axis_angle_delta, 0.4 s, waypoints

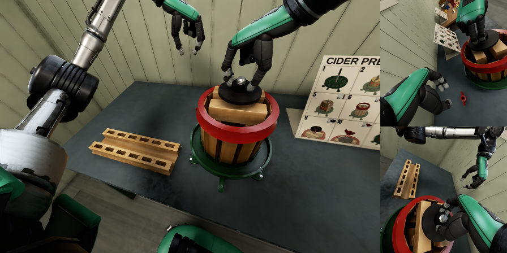R 472 47 302, 1 0 -100, 39 92 1, 31, tips 15 23 124, 23 68 125, 6 69 125, -10 43 56, -22 42 51. L 608 230 321, 0 0 -100, -42 91 0, 26, tips 14 -22 124, 24 -62 125, 7 -62 125, -10 -42 56, -21 -41 51. Base. Camera 178 35 465, 59 32 -74, 38 -92 -9

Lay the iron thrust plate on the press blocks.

right position: 0.0 0.0 -0.8; gripper: 1.6; thumb: 0.3 3.4 -1.3; index: -0.2 -1.8 -0.6; middle: 0.0 -1.6 -0.7; ring: 0.0 -0.1 0.0; little: 0.1 0.0 0.0
left position: 0.0 0.0 0.0; gripper: 2.6; thumb: 0.0 0.0 0.0; index: 0.0 -0.1 0.0; middle: 0.0 0.0 0.0; ring: 0.0 0.0 0.0; little: 0.0 0.0 0.0
base: 0.0 0.0 0.0
